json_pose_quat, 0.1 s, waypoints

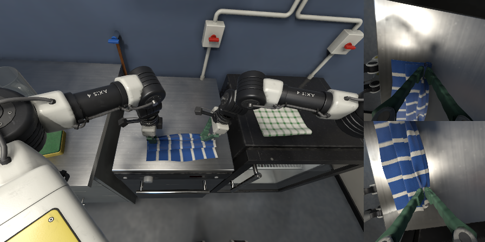R 594 98 857, 0 22 -97, 100 0 0, 3. L 581 326 855, 0 1 -100, 100 0 0, 3. Camera 258 252 1498, 54 -7 -84, -2 -100 7
{"right": {"position": [0.594, 0.098, 0.857], "rotation": [0.080, -0.703, -0.702, -0.079], "gripper": 0.003}, "left": {"position": [0.581, 0.326, 0.855], "rotation": [0.000, -0.709, -0.705, -0.003], "gripper": 0.003}}

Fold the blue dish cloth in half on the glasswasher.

{"right": {"position": [0.594, 0.097, 0.856], "rotation": [0.081, -0.704, -0.702, -0.075], "gripper": 0.004}, "left": {"position": [0.581, 0.326, 0.854], "rotation": [-0.002, -0.708, -0.706, -0.001], "gripper": 0.000}}
